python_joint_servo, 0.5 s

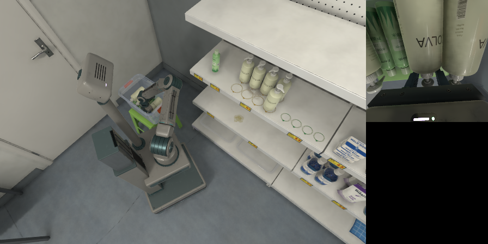R joints -50 75 51 104 -76 47 -64, 62 482 513, -8 -3 -100, 41 -91 0, 41. Torso joints 330. Base. Camera 83 -446 1890, 13 45 -88, 90 -43 -9
arm.servo_j([-0.865, 1.302, 0.897, 1.811, -1.318, 0.822, -1.109])
arm.gripper.move(0.041)
torso.move(0.330)
base.move(0.000, 0.000, 0.000)

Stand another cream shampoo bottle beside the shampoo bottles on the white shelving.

arm.servo_j([-0.874, 1.316, 0.883, 1.801, -1.331, 0.810, -1.102])
arm.gripper.move(0.001)
